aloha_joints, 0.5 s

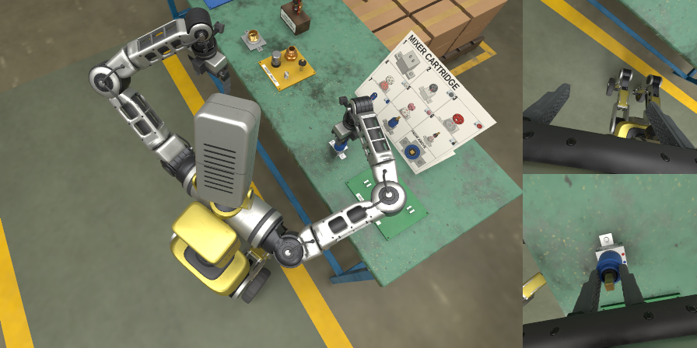R joints 113 29 -105 82 -69 90 -18, 497 -138 75, -1 0 -100, 93 -37 -1, 28. L joints -3 133 42 101 -38 109 -142, 295 276 288, 0 0 -100, 0 -100 0, 110. Torso joints 233. Base. Camera -89 -230 1048, 28 23 -93, 62 -78 -1
[-0.059, 2.317, 0.742, 1.756, -0.659, 1.895, -2.475, 1.00, 1.966, 0.502, -1.825, 1.426, -1.209, 1.572, -0.313, 0.25, 0.233, 0.000, 0.000, 0.000]

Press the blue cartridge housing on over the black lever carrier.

[-0.063, 2.321, 0.742, 1.751, -0.659, 1.895, -2.477, 1.00, 1.946, 0.495, -1.832, 1.417, -1.218, 1.559, -0.318, 0.01, 0.233, 0.000, 0.000, 0.000]
